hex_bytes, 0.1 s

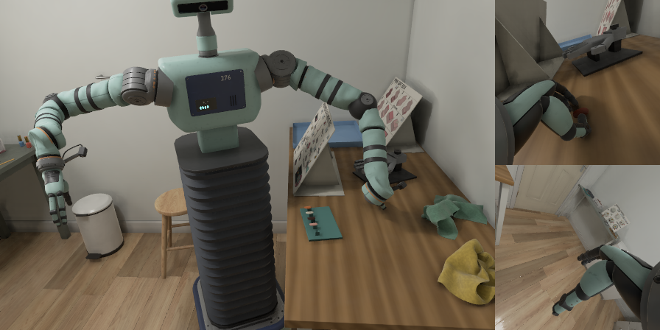R -524 454 765, 0 100 0, 27 0 -96, 81, tips 13 -10 103, 18 89 104, 3 90 105. L 410 675 1031, 45 86 22, 32 8 -95, 11, tips 15 -23 90, 14 -56 91, 5 -37 62. Base. Camera 676, -4 42 91, 100 8 0

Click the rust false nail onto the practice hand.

8008008008008008000008008008008008008008008008008258367967B66BF894D4D7F28278007F27D2801800800800800800800
